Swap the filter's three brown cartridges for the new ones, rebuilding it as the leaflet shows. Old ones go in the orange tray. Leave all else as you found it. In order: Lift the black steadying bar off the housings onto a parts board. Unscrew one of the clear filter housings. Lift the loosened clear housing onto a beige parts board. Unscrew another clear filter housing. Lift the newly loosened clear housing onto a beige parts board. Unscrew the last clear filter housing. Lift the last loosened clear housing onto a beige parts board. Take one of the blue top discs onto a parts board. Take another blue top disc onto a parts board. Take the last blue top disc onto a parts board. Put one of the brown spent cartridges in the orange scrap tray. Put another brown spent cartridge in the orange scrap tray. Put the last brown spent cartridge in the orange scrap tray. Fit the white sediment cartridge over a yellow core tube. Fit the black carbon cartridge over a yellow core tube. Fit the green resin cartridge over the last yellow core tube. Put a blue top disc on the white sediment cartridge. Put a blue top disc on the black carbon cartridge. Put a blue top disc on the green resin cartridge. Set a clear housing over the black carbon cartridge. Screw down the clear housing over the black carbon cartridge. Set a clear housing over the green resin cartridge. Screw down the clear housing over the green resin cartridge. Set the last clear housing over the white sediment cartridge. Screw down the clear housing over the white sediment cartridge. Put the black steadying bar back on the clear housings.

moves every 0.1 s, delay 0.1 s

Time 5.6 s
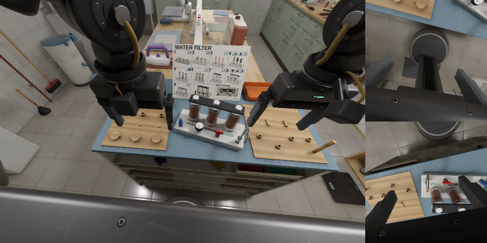C554 R557567296500600500400500509110e619493284 L478564295500600500600500491110e416486310

hold
R499500503
R498501508502500500500e496497500
R495502517504499500500e491491500
R491503527505499500500e485486499
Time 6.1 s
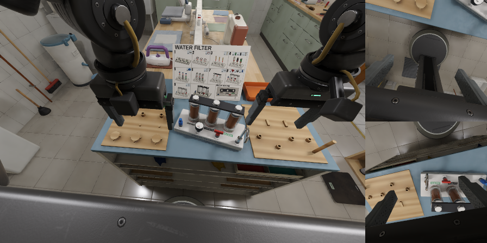C554 R556567298500600502400500509110e618493284 L478564295500600500600500491110e416486310

R488504536507499500500e479483500
R486505545509499499500e476487505
R486505549510498499500e476494513
R486506550510498500500e477500517
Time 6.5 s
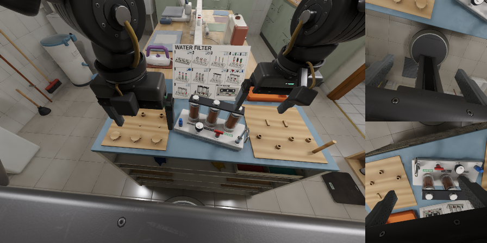C554 R552569313501599511400500508110e611488285 L478564295500600500600500491110e416486310

R487506547509499500500e476495511
R488506539508499500500e466475493
R489503533508499500500e455459477
R489501533508499500500e445458474
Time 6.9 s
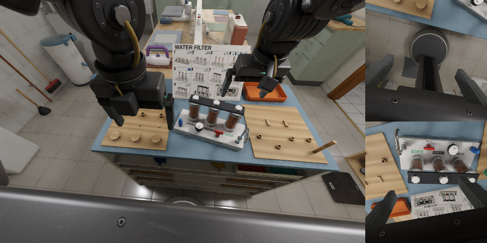C554 R546572330501598521400500506110e599484288 L478565295500600500600500491110e415486309

R488502540509499500500e440470483
R487503548510498500500e442484495
R486504552510498500500e449496505
R485505552510499500500e460506514
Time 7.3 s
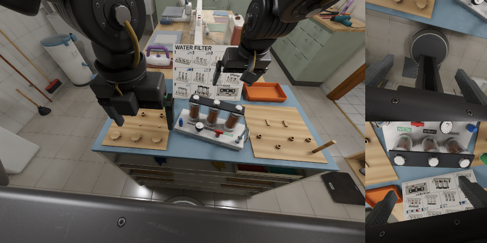C554 R542573347501594533400500504110e578472282 L478564295500600500600500491110e416486310

R486504541509500500500e474510516
R491502521e488507510
hold
hold
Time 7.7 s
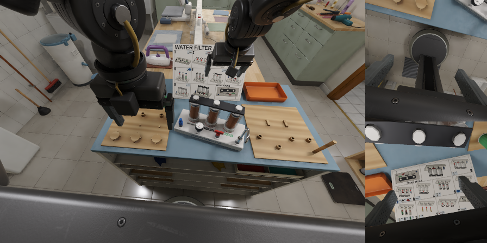C554 R538574360502591541400500504110e566474287 L478564295500600500600500491110e416486309

R500500499
hold
hold
hold
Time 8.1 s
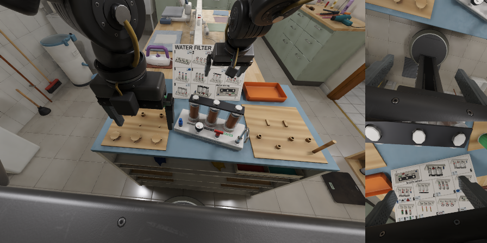C554 R538574360501591542400500504110e566474287 L478564295500600500600500491110e416486310

R500500499500502500500
R500500499500504501497e504502504
R499501499499508502500e507506507
R498503499498511503496e509508510
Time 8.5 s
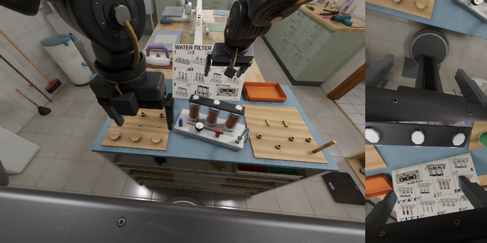C554 R538574360502591542400499507107e566475288 L478565295500600500600500491110e416486310

R498504499497515503500e507510512
R497504498497517504500e506511513
R497505497497518504500e505512513
R497504497498518504497e504512513
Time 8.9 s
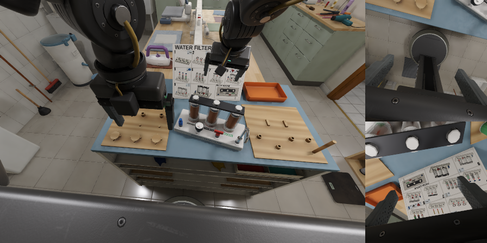C554 R537576359506593537404495528106e569478292 L478565295500600500600500491110e416486310

R497504498498518504500e500510511
R497504498497518504500
R496504498497518504500
R496504497497518504497e496508509
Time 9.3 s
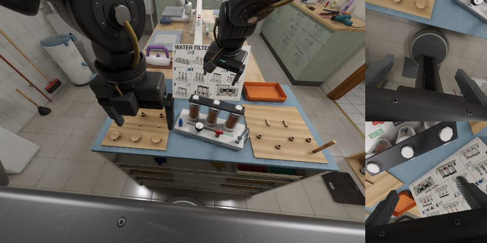C554 R536577359509594532414491551103e569482296 L478564295500600500600500491110e416486310

R496504497497518504500e498509509
R497504497497518504500
R497505498497518504500
R497505498498518503497
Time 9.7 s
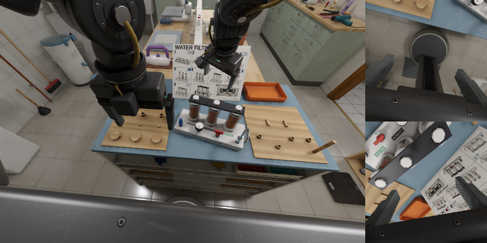C554 R534579358511596526430489571100e568485299 L478565295500600500600500491110e416486310

R496504498498518503507
R496504497497517504500
R496504498497517504500
R497504498497518504497
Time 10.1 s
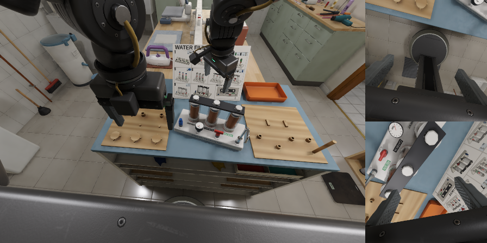C554 R533581357512597519450489586097e567488302 L478564295500600500600500491110e416486310

R496504498498518504507
R496504497498518504505
R496504497497518504500
R496504497497518504500
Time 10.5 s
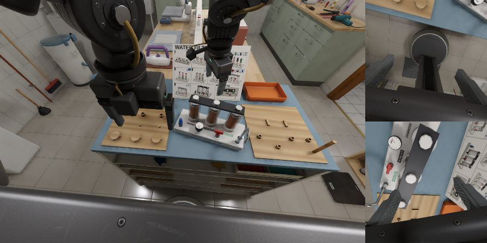C554 R531582356510599513474490596094e566491304 L478564295500600500600500491110e416486310

R496504498497518504500
R496504498497518504500
R496504498497518504500
R496504498498518504496
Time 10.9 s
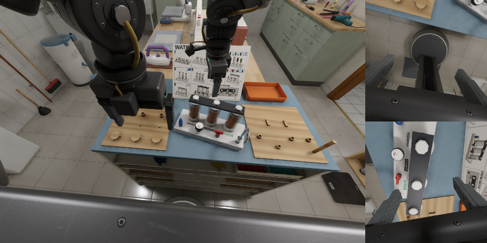C554 R529584355507599507499493600092e567494307 L478564295500600500600500491110e416486310

R495504497498518504500
R495504497498517504500
R496503498497516504500
R497503499498514503500
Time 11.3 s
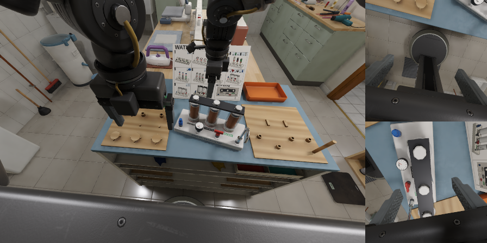C554 R527585354503600503523497597088e569498309 L478564295500600500600500491110e416486310

R498502499498510502500
R498501499499506502500
R499501499500503501500
hold
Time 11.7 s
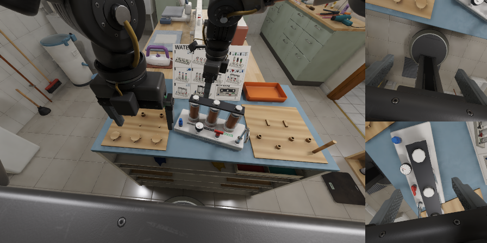C554 R527586354500600500536500593088e570500310 L478564295500600500600500491110e416486310

R500500500500500500500
hold
hold
R499503499500500500486
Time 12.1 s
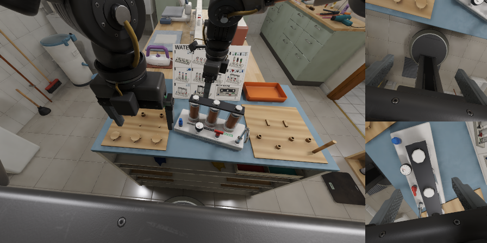C554 R527586354500600500536500593088e571500311 L478564295500600500600500491110e416486310

R499506499500500500473
R499512498
R499517499500499500500
R499522498
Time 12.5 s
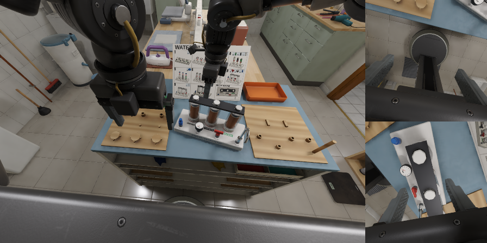C554 R526590353500600500536500593061e571501312 L478564295500600500600500491110e416486310

R499524499500499500500
R499523499500499500500
R499522499
R500518499
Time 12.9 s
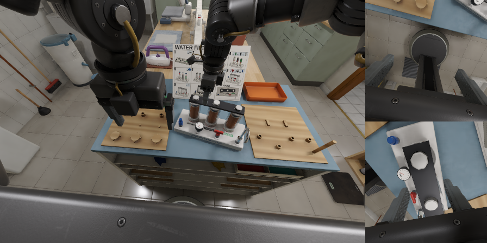C554 R526599353500600500535500594061e571507314 L478564295500600500600500491110e416486310

R500515500
R500510500
R500507500
hold
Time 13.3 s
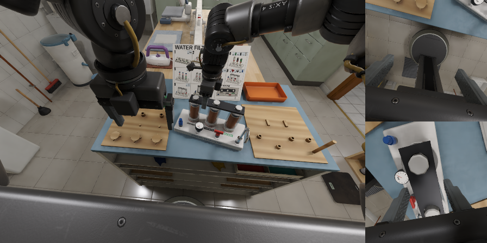C554 R526604353500600500535500594061e571511316 L478564295500600500600500491110e416486310

hold
R500500500
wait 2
R500500500500500500460
R500500500500500500460
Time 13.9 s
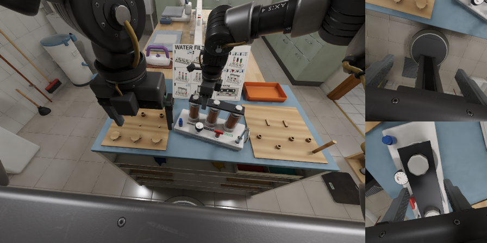C554 R526605353500600500535500594061e571511317 L478564295500600500600500491110e416486310

R500499499500500500460
R500499499500500500460
R500499500500500500490
R500500500500500500490
R500500500500500500490
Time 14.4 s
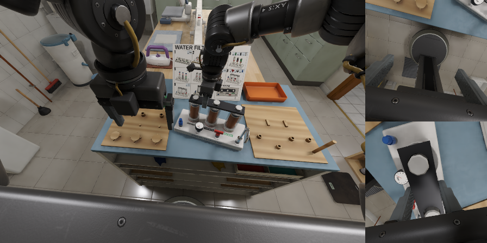C554 R526605353500600500535500594043e571511317 L478564295500600500600500491110e416486310

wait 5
R500499500
R500498500
hold
R500498499
hold
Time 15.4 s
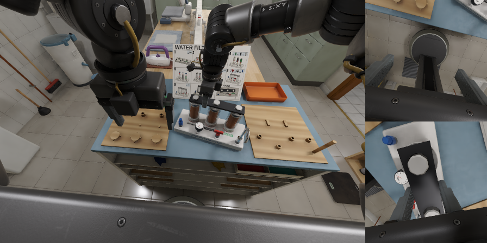C554 R526604353500600500535500594043e571511316 L478564295500600500600500491110e416486310

hold
R500499500
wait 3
R500499500
R500498500
R500496500
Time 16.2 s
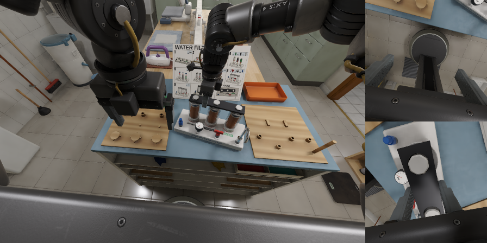C554 R526604353500600500535500594043e571511316 L478564295500600500600500491110e416486310

R500493500
R500489500
R500486499
R501483499
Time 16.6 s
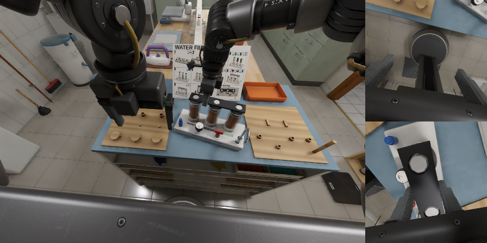C554 R526601353500600500535500594043e571509316 L478564295500600500600500491110e416486310

R504481500
R513482501500499500500e507485492
R522485501500498500500
R535490501500497500500
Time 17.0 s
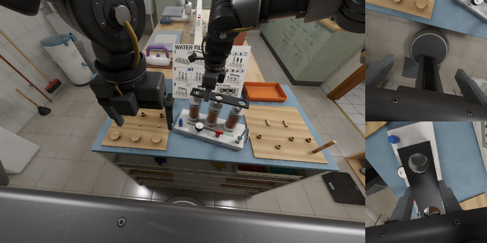C554 R528595353500600500534500594043e573505313 L478565295500600500600500491110e416486310

R544496501499496500500
R552500501499495500500
R553501502500495500500
R554501502500496499500
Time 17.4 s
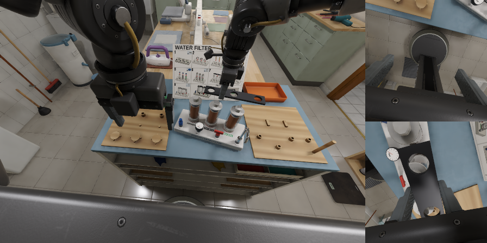C554 R544592354499600500529500596043e585502310 L478565295500600500600500491110e416486310

R554501502500496499500e538506489
R554501501500495499500
R554502501500495500500
R554501502500495500500e532507487
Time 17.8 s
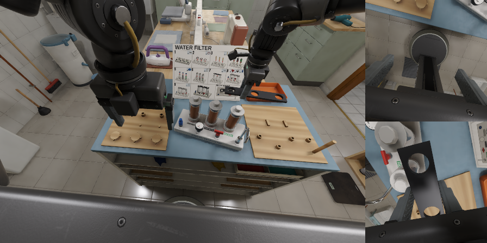C554 R565593354500600500523500597043e600504305 L478565295500600500600500491110e416486310

R554501502500495500500e532510488
R553501502500496499500
R553501502500496499500
R550503502500496499500
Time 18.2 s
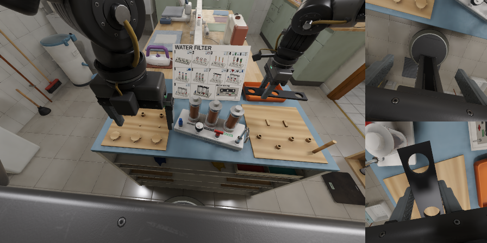C554 R586594355499600500516500599043e612507300 L478564295500600500600500491110e416486310

R547507501500496500500
R538516501500496500500e518517496
R528526501e516524500
R516538501500499499500e512528505
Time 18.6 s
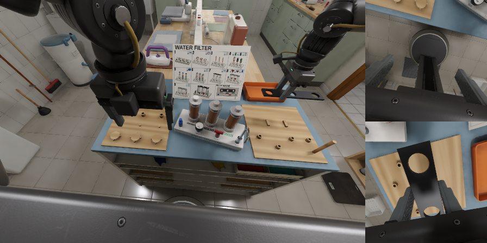C554 R605597355499600500511500599043e619510297 L478565295500600500600500491110e416486310

R507547501e511534508
R501551501e509536509
R500551500e508538507
R500547499e507537505
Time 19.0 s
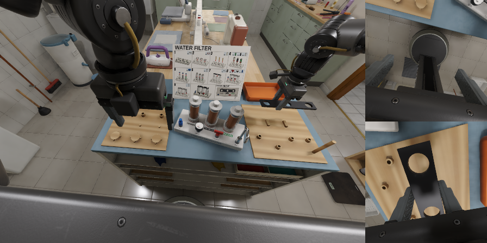C554 R609614355500600499510501600043e623524299 L478565295500600500600500491110e416486310

R500540499
R500529499
R499519499
R499509499
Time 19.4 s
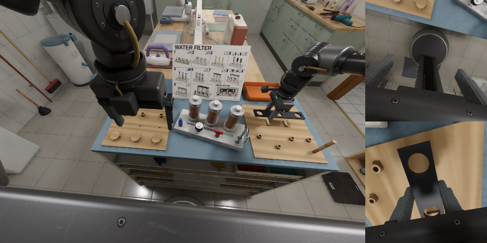C554 R609630355500600500510500600043e625535302 L478564295500600500600500491110e415486310

hold
R500500500
hold
hold
R500502500
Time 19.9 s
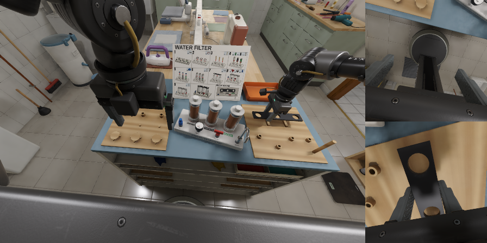C554 R609633355500600500510500600043e625537302 L478564295500600500600500491110e416486310

R499506499
R499512499
R499516499500499500500
R499518499
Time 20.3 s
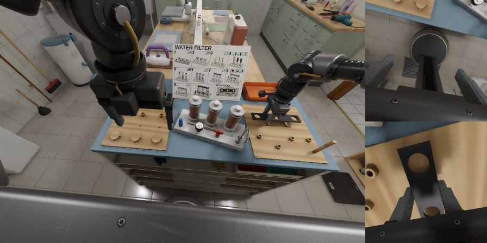C554 R609636355500600500510500600043e625538302 L478564295500600500600500491110e416486310

R499518498
R499515499
R500509499
R499504500
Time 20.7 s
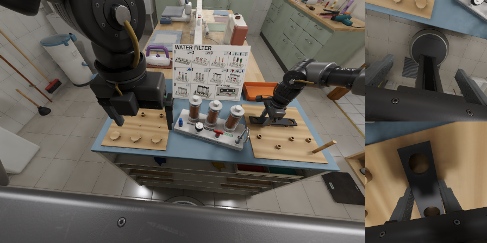C554 R609643354500600500509500600043e624543303 L478564295500600500600500491110e416486310

hold
hold
R500501500
R500502499
hold
R500500500
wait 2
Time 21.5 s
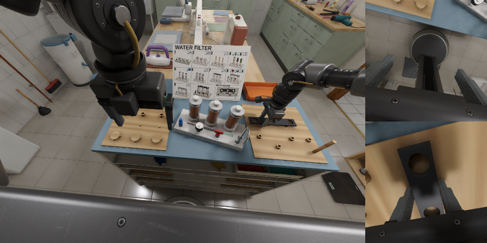C554 R609643355500600500509500600043e625543303 L478565295500600500600500491110e416486310

hold
hold
hold
R500500500500500500516
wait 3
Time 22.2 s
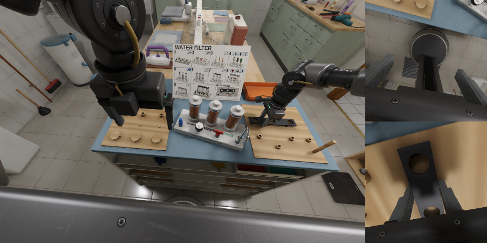C554 R609643355500600500509500600051e624543303 L478564295500600500600500491110e416486310

hold
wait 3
R500497499
R500492499500500500504
R499484500
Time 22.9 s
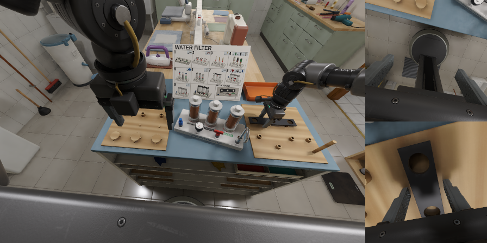C554 R609643354500600500509500600059e624543303 L478564295500600500600500491110e416486310

R498477500500500500509
R497468498
R496460497500500500506
R495453496
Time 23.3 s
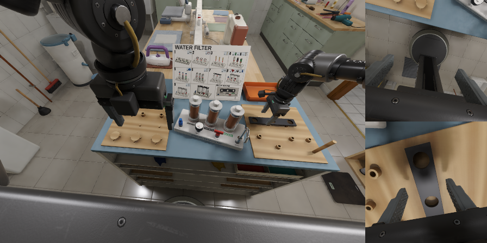C554 R608632354500600500509500600074e625538302 L478565295500600500600500491110e416486310

R494449496500500500503
R491448496500501500500
R488450495
R482455493499503500500e493470494
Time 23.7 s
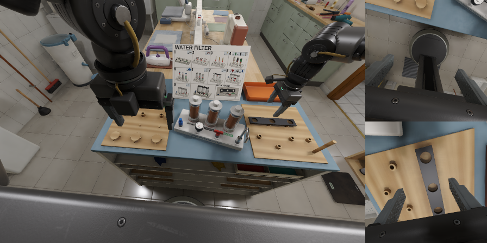C554 R605613353500600501510499600078e626527298 L478564295500600500600500491110e416486310

R474462491499505500504e488468496
R464471488499507500500e487473499
R457478486500509500500e485478501
R453483485500511500500e483481503
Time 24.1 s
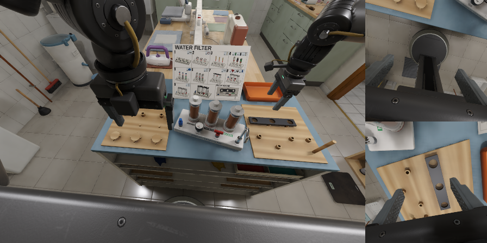C554 R593599349500600500517500599082e623515296 L478565295500600500600500491110e416486310

R451485485500511500500e478478504
R449489486499510501500e476482508
R450494488499508501505e475489511
R454500491500505501500
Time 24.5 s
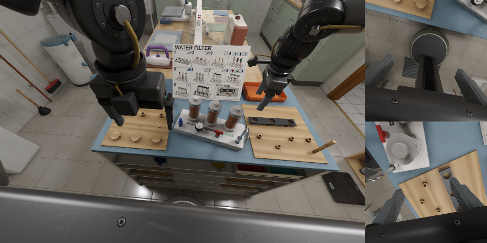C554 R574593343500600500531500595082e615507298 L478565295500600500600500491110e416486310

R461504493500503500497
R471505495
R481504497
R491503499
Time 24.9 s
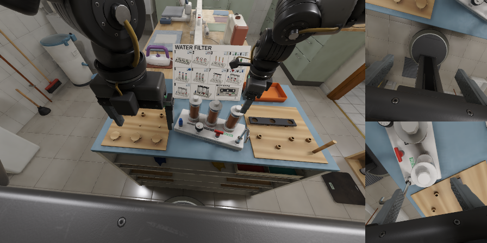C554 R560594341500600500535500594083e606506303 L478564295500600500600500491110e416486310

hold
R500500500
hold
hold
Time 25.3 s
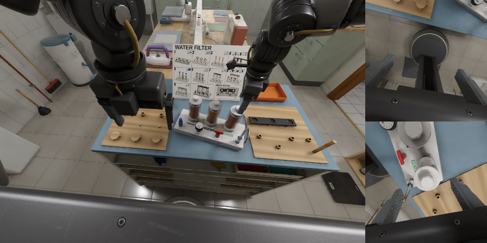C554 R558595341500600500535500594083e605507304 L478564295500600500600500491110e416486310

R500502500
R500505500500500500503
R500511500
R500516500500500500497
R500522501
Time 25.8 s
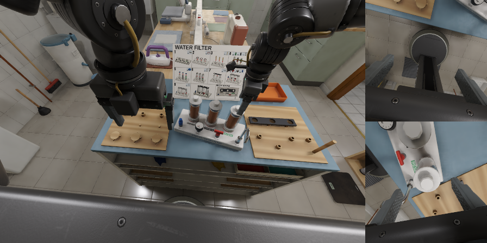C554 R558597341500600500535500594086e605508305 L478564295500600500600500491110e416486310

R500524501500500500495
R500526501
R500525501
R501522500
